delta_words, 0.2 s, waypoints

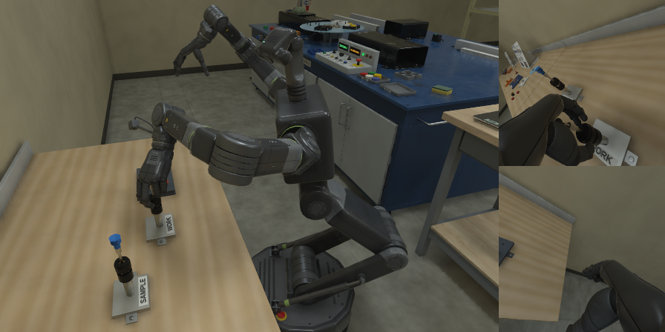R -228 371 1321, 0 100 0, -100 0 6, 96, tips 15 -12 123, 21 106 124, 4 106 125, -13 107 122, -28 104 102. L -267 551 749, -1 100 1, 29 0 96, 37, tips 15 -21 124, 24 -73 125, 6 -73 125, -10 -40 66, -22 -39 59. Camera 1525, -1 52 86, 100 1 0

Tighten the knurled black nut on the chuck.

R away 1 L right 1 away 1 ccw 15 tipright 1 close 7t500495500i500503500m500503500r500500499l500500500
